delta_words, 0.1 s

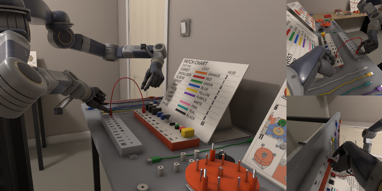R -154 262 873, 73 63 27, -35 0 94, 7, tips 13 32 123, 15 63 126, 6 45 63, -10 43 56, -22 42 51. L 5 190 1002, -54 82 -20, -35 0 94, 11, tips 15 -28 124, 15 -65 125, 6 -43 74, -10 -40 66, -21 -39 59. Base. Camera 316, 0 22 98, 100 0 0

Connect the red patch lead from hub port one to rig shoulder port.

R left 1 up 1 tipaway 0 close 1t500501500i500500500m500500500r500500500l500500500 L away 1 tipaway 0 close 1t500500500i501500500m500500500r500500500l500500500
